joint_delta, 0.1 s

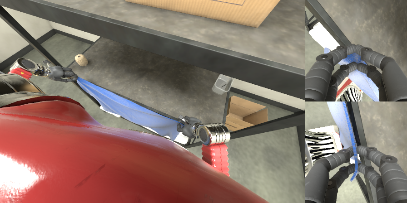R joints -17 8 -27 135 6 -93 40, 276 -61 931, 27 30 -92, 96 -21 21, 0, tips 18 -6 147, 18 8 147, -18 6 147, -18 -5 147. L joints -36 49 44 78 -95 59 -83, 287 723 941, 56 -6 -82, 65 -59 48, 0, tips 18 3 146, 18 -6 147, -18 -4 147, -18 9 144. Torso joints 611. Head 25 63. Camera 70 27 1515, 41 19 -89, 42 -91 0

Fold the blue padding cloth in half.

R500500500500501500500500t501532478i500455464m500455464r500544465 Lt500470478i500544464m500542465r500463474 E500500
